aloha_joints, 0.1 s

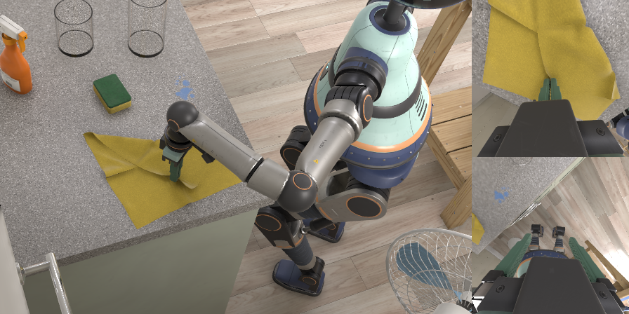R joints 148 4 -118 73 -30 93 -124, 383 -5 1155, 0 0 -100, 0 -100 0, 80. L joints -31 96 38 99 95 -96 8, 365 485 936, 0 1 -100, -8 -100 -1, 2. Torso joints 279. Camera 61 1343 2359, 11 -56 -82, -91 -38 14
[-0.533, 1.667, 0.657, 1.727, 1.665, -1.681, 0.137, 0.02, 2.582, 0.066, -2.059, 1.276, -0.519, 1.625, -2.169, 1.00, 0.279]

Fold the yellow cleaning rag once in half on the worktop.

[-0.510, 1.685, 0.670, 1.731, 1.701, -1.713, 0.156, 0.05, 2.581, 0.065, -2.059, 1.275, -0.519, 1.625, -2.169, 1.00, 0.279]
